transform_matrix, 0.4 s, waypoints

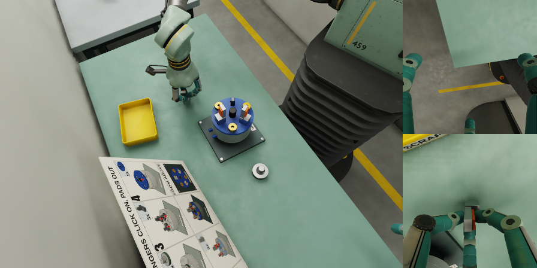R 466 -366 60, 0 0 -100, -99 -17 0, 7, tips 0 -14 144, 12 6 144, -6 3 142. L 487 303 217, 0 0 -100, 0 -100 0, 142, tips 0 82 147, 71 -41 147, -71 -41 147. Base. Camera 731 3 689, -28 -34 -90, -68 73 -6
right matrix: 0.170 -0.985 -0.005 0.466 -0.985 -0.170 0.000 -0.366 0.000 0.005 -1.000 0.060; gripper: 0.007; thumb: 0.000 -0.014 0.144; index: 0.012 0.006 0.144; middle: -0.006 0.003 0.142
left matrix: 1.000 0.001 -0.002 0.487 0.001 -1.000 0.002 0.303 -0.002 -0.002 -1.000 0.217; gripper: 0.142; thumb: 0.000 0.082 0.147; index: 0.071 -0.041 0.147; middle: -0.071 -0.041 0.147
base: 0.000 0.000 0.000

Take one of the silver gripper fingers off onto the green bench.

right matrix: 0.169 -0.986 0.001 0.466 -0.986 -0.169 0.004 -0.366 -0.004 -0.001 -1.000 0.050; gripper: 0.000; thumb: 0.001 0.002 0.136; index: -0.002 -0.010 0.132; middle: 0.001 -0.002 0.137
left matrix: 1.000 0.001 0.000 0.487 0.001 -1.000 0.001 0.303 0.000 -0.001 -1.000 0.217
base: 0.000 0.000 0.001
